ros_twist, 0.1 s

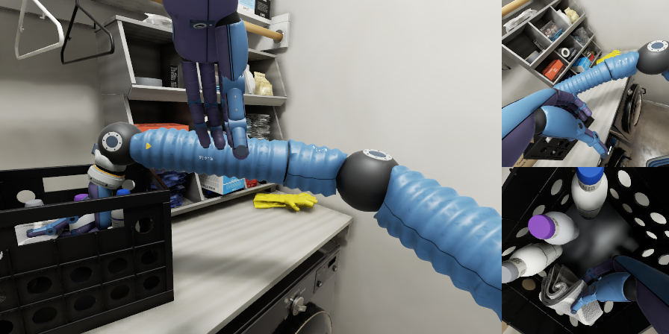R 462 572 162, -45 78 -43, 21 -37 -90, 7, tips 11 24 144, 24 45 144, 1 46 144, -11 43 138. L 299 199 393, -1 -16 -99, -96 -28 5, 58, tips 15 -5 144, 23 -77 142, 6 -78 142, -11 -78 137. Camera 26 175 432, 97 1 -24, 2 -100 5

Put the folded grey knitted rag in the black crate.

right_twist: {linear: {x: 0.008, y: -0.006, z: -0.057}, angular: {x: -0.10, y: -0.08, z: 0.00}}
right_gripper: {position: 0.000}
right_thumb: {thumb_x: 0.000, thumb_y: 0.000, thumb_z: 0.000}
right_index: {index_x: 0.000, index_y: 0.000, index_z: 0.000}
right_middle: {middle_x: 0.000, middle_y: 0.000, middle_z: 0.000}
right_ring: {ring_x: 0.000, ring_y: 0.000, ring_z: 0.000}
left_twist: {linear: {x: 0.000, y: 0.000, z: 0.000}, angular: {x: 0.00, y: 0.00, z: 0.00}}
left_gripper: {position: 0.058}
left_thumb: {thumb_x: 0.000, thumb_y: 0.000, thumb_z: 0.000}
left_index: {index_x: 0.000, index_y: 0.000, index_z: 0.000}
left_middle: {middle_x: 0.000, middle_y: 0.000, middle_z: 0.000}
left_ring: {ring_x: 0.000, ring_y: 0.000, ring_z: 0.000}
